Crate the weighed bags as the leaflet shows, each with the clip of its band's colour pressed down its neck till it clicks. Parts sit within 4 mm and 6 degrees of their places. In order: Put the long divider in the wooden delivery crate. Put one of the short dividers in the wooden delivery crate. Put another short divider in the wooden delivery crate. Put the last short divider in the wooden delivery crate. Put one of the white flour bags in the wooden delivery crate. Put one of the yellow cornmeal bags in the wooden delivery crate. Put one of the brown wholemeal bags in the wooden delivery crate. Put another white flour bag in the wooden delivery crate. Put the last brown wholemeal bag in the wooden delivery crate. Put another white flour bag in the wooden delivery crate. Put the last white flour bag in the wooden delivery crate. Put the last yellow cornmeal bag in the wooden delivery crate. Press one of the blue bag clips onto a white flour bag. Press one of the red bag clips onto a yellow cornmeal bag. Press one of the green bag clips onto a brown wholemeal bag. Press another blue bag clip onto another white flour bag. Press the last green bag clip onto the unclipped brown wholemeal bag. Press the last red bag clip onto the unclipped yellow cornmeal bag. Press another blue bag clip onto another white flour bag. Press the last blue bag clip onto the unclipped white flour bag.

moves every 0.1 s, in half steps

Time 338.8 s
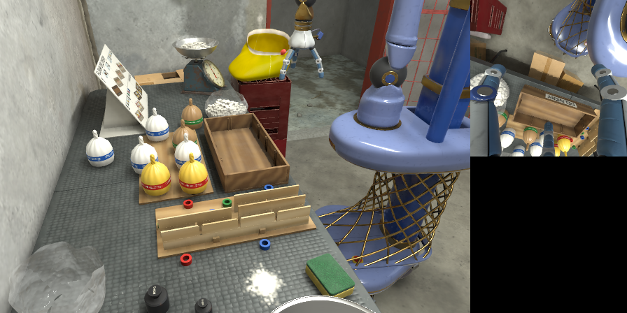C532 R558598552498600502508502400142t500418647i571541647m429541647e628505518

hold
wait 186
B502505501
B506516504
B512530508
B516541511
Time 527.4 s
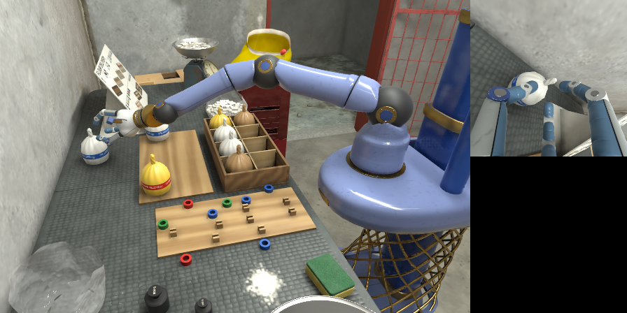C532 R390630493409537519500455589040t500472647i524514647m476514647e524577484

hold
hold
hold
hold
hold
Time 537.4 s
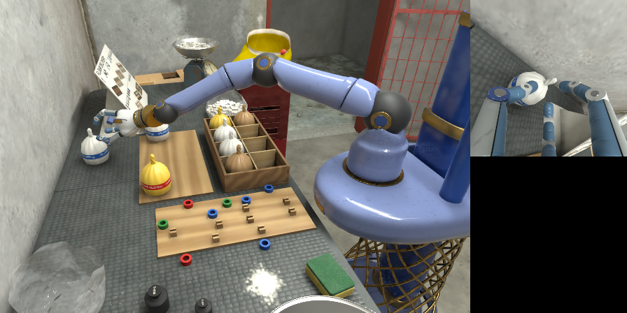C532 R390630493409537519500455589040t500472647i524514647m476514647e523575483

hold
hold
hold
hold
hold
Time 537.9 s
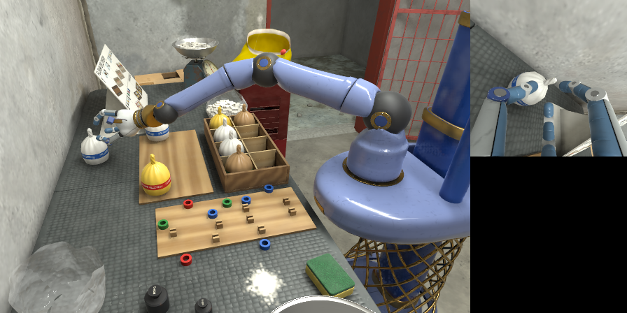C532 R390630493409537519500455589040t500472647i524514647m476514647e523575483

hold
hold
hold
hold
hold
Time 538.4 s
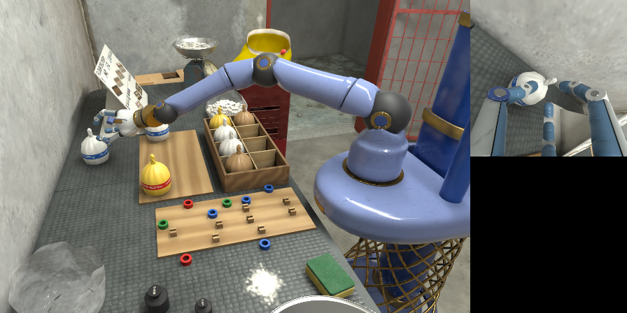C532 R390630493409537519500455589040t500472647i524514647m476514647e523575483

hold
hold
hold
hold
hold
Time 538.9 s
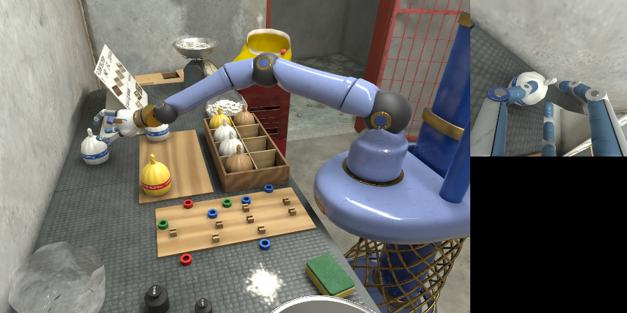C532 R390630493409537519500455589040t500472647i524514647m476514647e523575483

hold
hold
hold
hold
hold
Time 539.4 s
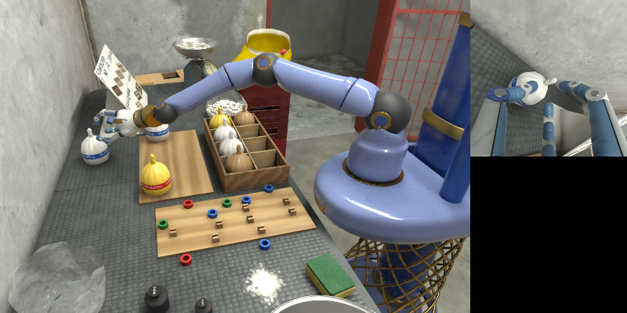C532 R390630493409537519500455589040t500472647i524514647m476514647e523575483

hold
hold
hold
hold
hold
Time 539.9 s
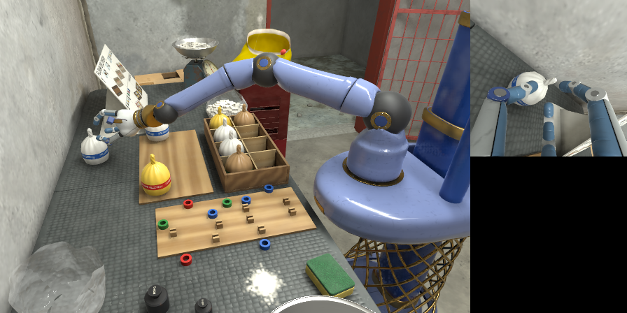C532 R390630493409537519500455589040t500472647i524514647m476514647e523575483

hold
hold
hold
hold
hold
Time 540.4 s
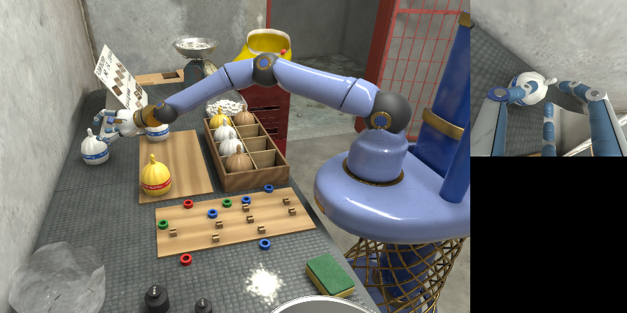C532 R390630493409537519500455589040t500472647i524514647m476514647e523575483

hold
hold
hold
hold
hold
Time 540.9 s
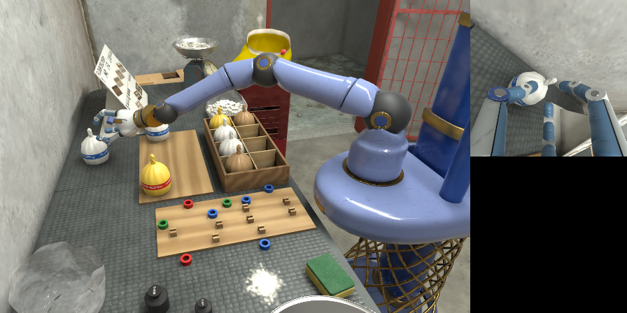C532 R390630493409537519500455589040t500472647i524514647m476514647e523575483

hold
hold
hold
hold
hold
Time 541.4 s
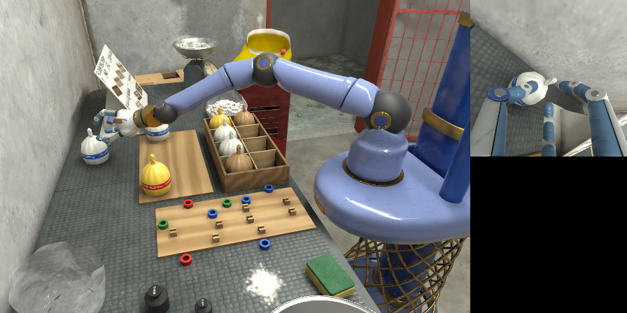C532 R390630493409537519500455589040t500472647i524514647m476514647e523575483

hold
hold
hold
hold
hold
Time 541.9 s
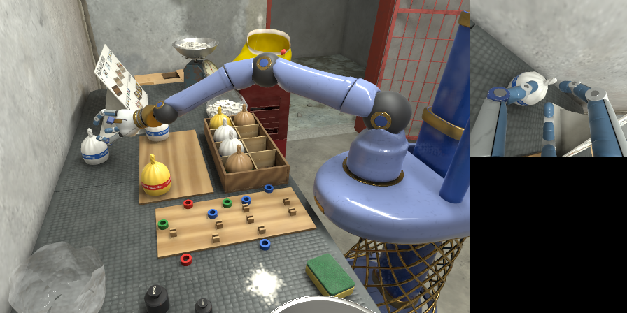C532 R390630493409537519500455589040t500472647i524514647m476514647e523575483

hold
hold
hold
hold
hold
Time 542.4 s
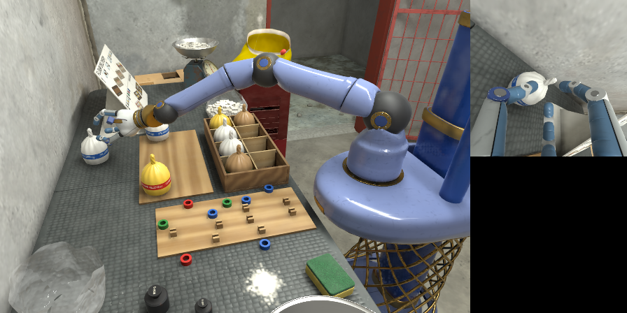C532 R390630493409537519500455589040t500472647i524514647m476514647e523575483

hold
hold
hold
hold
hold
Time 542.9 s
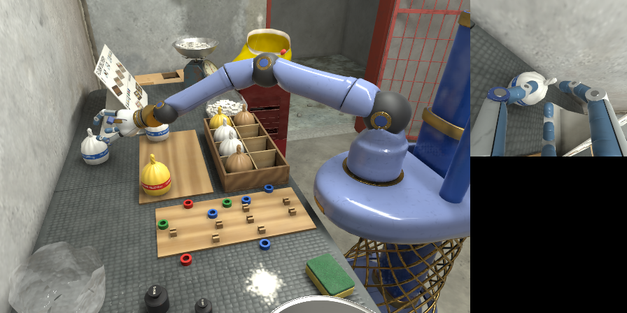C532 R390630493409537519500455589040t500472647i524514647m476514647e523575483

hold
hold
hold
hold
hold
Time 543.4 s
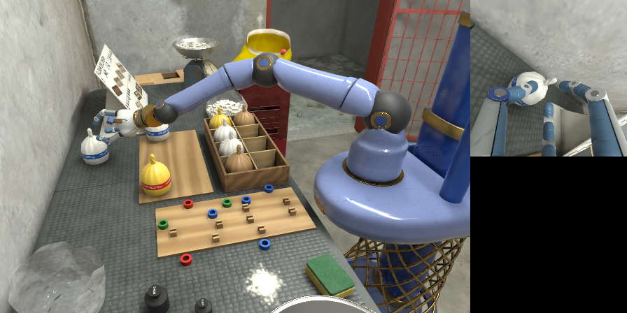C532 R390630493409537519500455589040t500472647i524514647m476514647e523575483

hold
hold
hold
hold
hold
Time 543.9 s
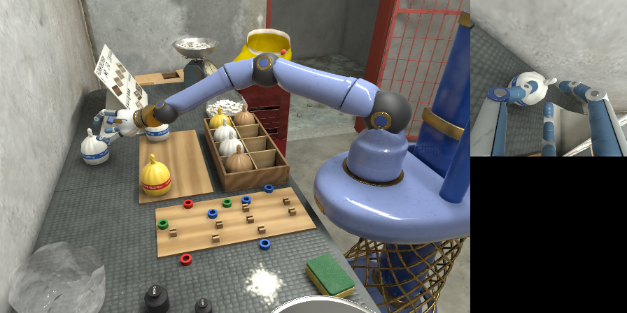C532 R390630493409537519500455589040t500472647i524514647m476514647e523575483

R490500501501502507500
R480502504503504513500
R472504508503506516500
R471504509503506516500
R471506509503504510500
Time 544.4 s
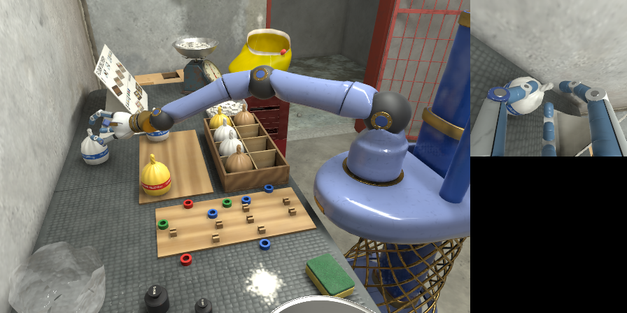C532 R385630494406527522508454588040t500472647i524514647m476514647e521585481

R472508508
R475508505
R481504503
R488502502
R491500502
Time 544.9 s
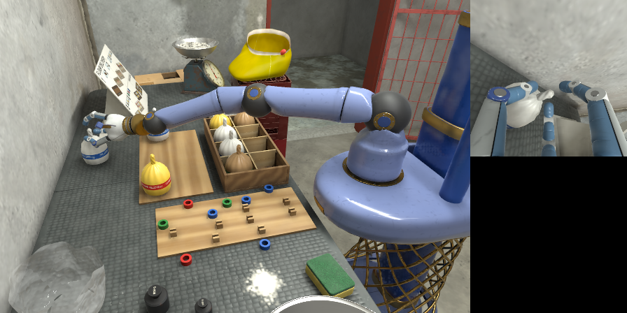C532 R379632495406525523509453588040t500472647i524514647m476514647e516594472

hold
R499500498
hold
hold
hold
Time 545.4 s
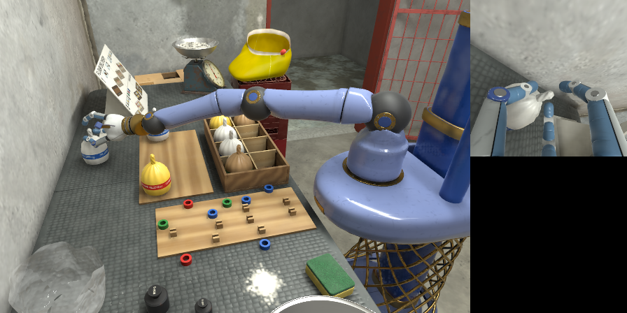C532 R378631496406525523509453588040t500472647i524514647m476514647e516595471

hold
hold
hold
hold
hold
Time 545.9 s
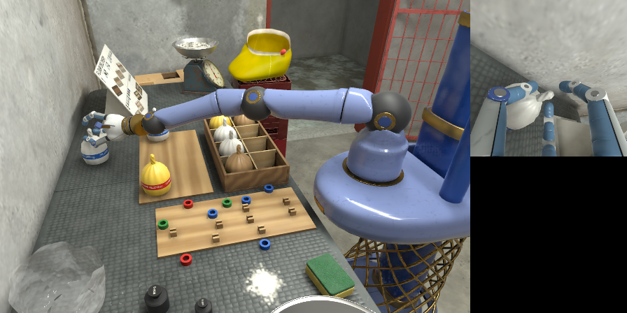C532 R378631496406525523509453588040t500472647i524514647m476514647e516595471

hold
hold
hold
hold
hold
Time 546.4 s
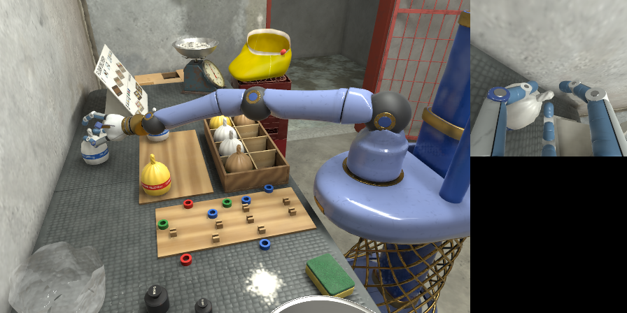C532 R378631496406525523509453588040t500472647i524514647m476514647e516595471

hold
hold
hold
hold
hold
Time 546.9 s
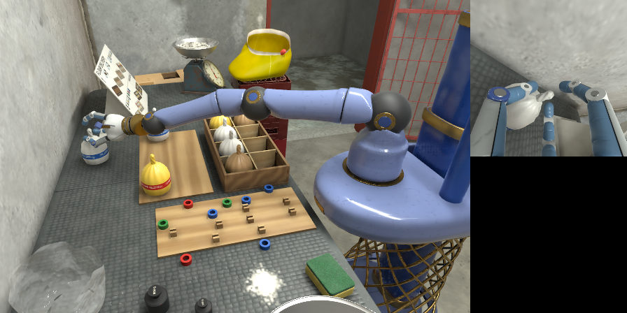C532 R378631496406525523509453588040t500472647i524514647m476514647e516595471

hold
hold
hold
hold
hold
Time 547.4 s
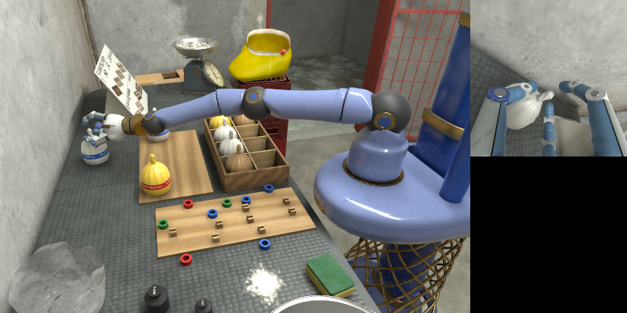C532 R378631496406525523509453588040t500472647i524514647m476514647e516595471

hold
hold
hold
hold
hold
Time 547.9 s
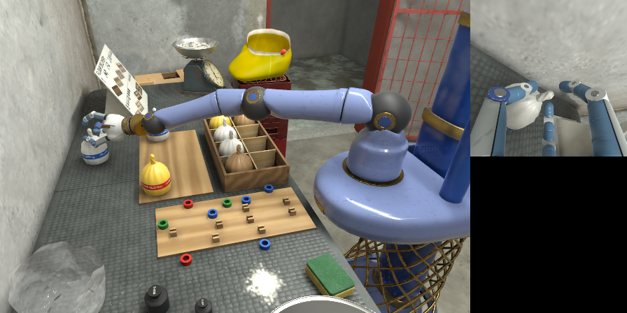C532 R378631496406525523509453588040t500472647i524514647m476514647e516595471

hold
hold
hold
Rt500510501m506496501
hold
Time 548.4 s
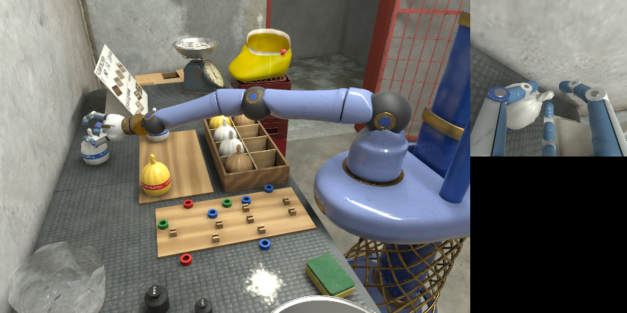C532 R378631496406525523509453588039t500473647i524514647m476514647e516595471

Rt500511500m507496501
Rm508496499
hold
hold
hold
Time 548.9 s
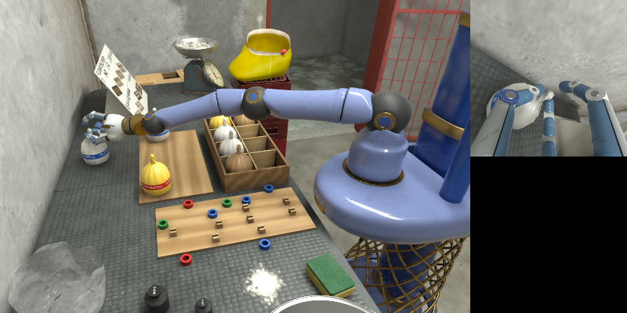C532 R378631496406525523509453588024t500484647i524514647m486509647e516595471

Rm502499499
Rm502498499
Rm503497498
Rm503497498
Rm504497498
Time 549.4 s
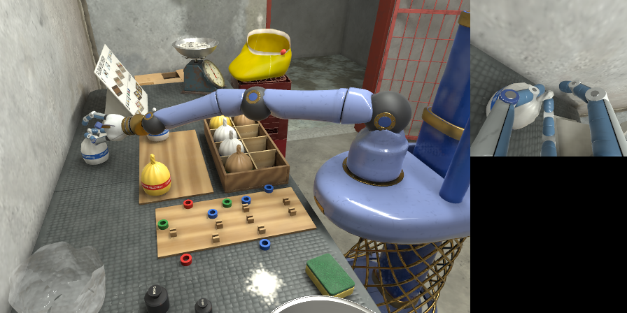C532 R378631496406525523509453588024t500484647i524514647m487508646e516595471

Rt500501499
hold
Rt500502498m502498499
Rt500503499m502498500
Rm501498500
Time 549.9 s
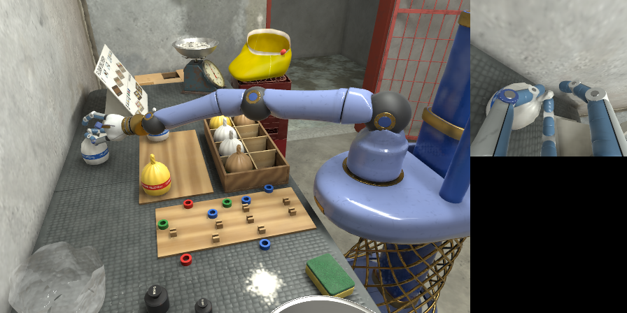C532 R378632496406525523509453588023t500484646i524514647m487507646e516595471

Rt500503500m501499500
hold
hold
hold
hold
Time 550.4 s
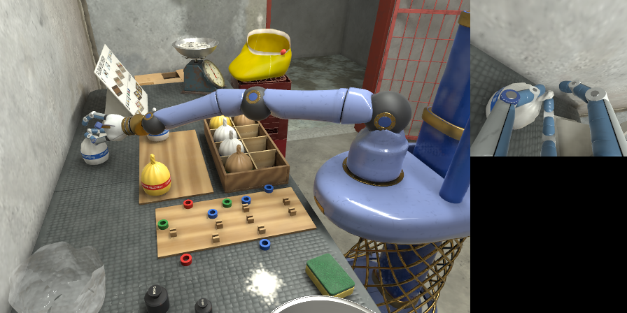C532 R378632496406525523509453588023t500485647i524514647m487508647e516595471

hold
hold
hold
hold
hold
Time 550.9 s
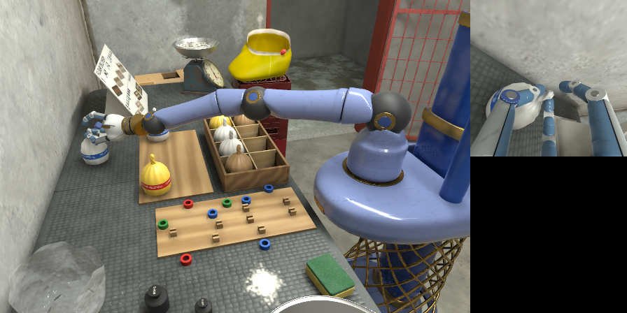C532 R378631496406525523509453588023t500485647i524514647m487508647e516595471

hold
hold
hold
hold
hold
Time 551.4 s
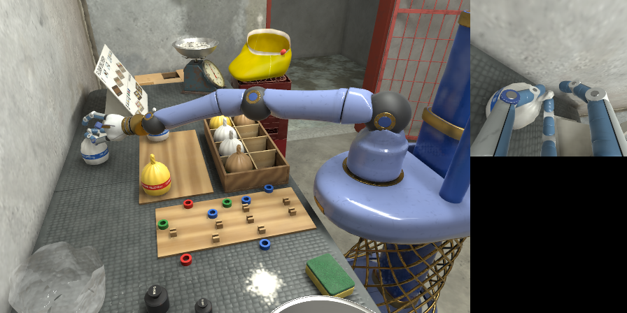C532 R378632496406525523509453588023t500485647i524514647m487508647e516595471

hold
hold
hold
hold
hold
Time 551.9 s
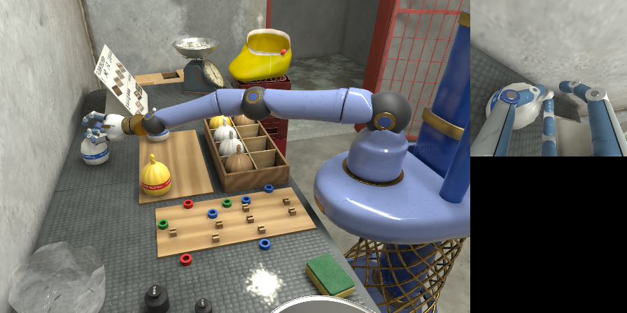C532 R378631496406525523509453588023t500485647i524514647m487508647e516595471

hold
hold
hold
hold
hold
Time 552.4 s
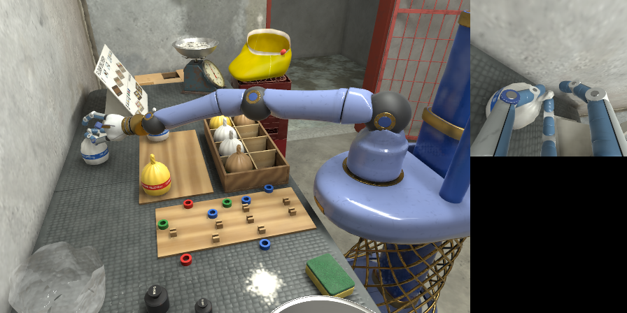C532 R378631496406525523509453588023t500485647i524514647m487508647e516595471

hold
hold
hold
hold
hold
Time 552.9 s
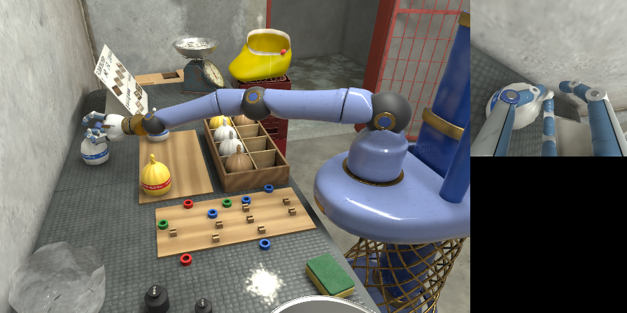C532 R378631496406525523509453588023t500485647i524514647m487508647e516595471

hold
hold
hold
hold
hold
